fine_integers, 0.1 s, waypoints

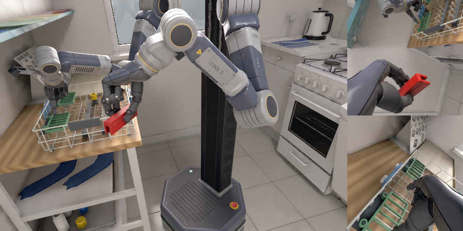R 559 -273 964, 13 -4 -99, -25 -97 1, 66, tips 15 -9 124, 15 102 125, 6 43 74, -10 40 66, -22 39 59. L 479 191 1079, 35 7 -93, -48 87 -11, 15, tips 15 -31 124, 24 -60 126, 6 -61 125, -10 -43 56, -22 -41 51. Base. Camera 648 627 1328, -52 -69 -50, -78 62 -6
55907,-27347,96397,30847,-3990,2105,6627,1524,-868,12383,1504,10175,12498,604,4343,7398,-1019,3994,6588,-2181,3926,5921,47856,19079,107923,-7156,26817,-258,1458,1488,-3089,12423,2415,-5962,12593,617,-6133,12507,-1004,-4255,5596,-2169,-4148,5130,0,0,0

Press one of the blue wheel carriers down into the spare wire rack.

55927,-27865,96405,30989,-2909,2043,5842,1525,-289,12488,1503,9756,12475,606,4340,7368,-1024,3991,6580,-2158,3923,5930,47862,19077,107935,-7145,26913,-165,75,1726,-5284,11626,2190,-4693,12110,688,-5397,12206,-1016,-4280,5560,-2113,-4104,5175,9,20,1
